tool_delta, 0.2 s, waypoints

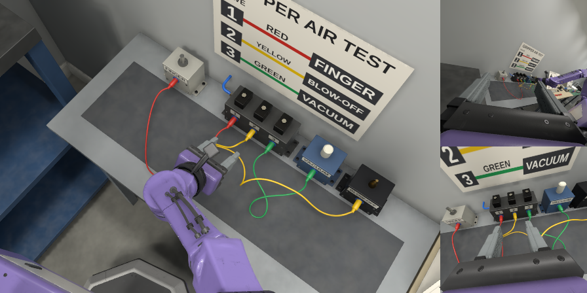R 3 845 335, 49 58 65, 80 0 -60, 50. L -634 644 420, 93 7 37, 37 -30 -88, 94. Camera 1010, 0 93 38, 100 0 0

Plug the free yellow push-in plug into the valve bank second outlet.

done
